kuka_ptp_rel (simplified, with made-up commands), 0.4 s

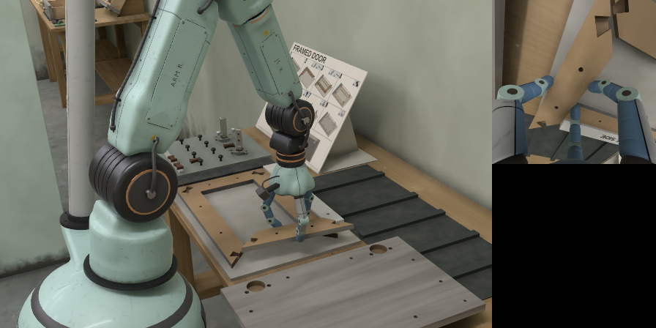R joints -11 13 136 -4 23 -68, 305 65 42, 0 0 -100, 12 99 0, 55, tips 0 -43 147, 26 18 145, -26 18 145. Torso joints 255. Base. Camera -208 -932 699, 35 84 -41, 91 -41 -5

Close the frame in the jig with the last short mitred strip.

PTP_REL {A1 -2.38, A2 0.65, A3 3.94, A4 -1.71, A5 -4.42, A6 -1.05}
GRIP(39.4)
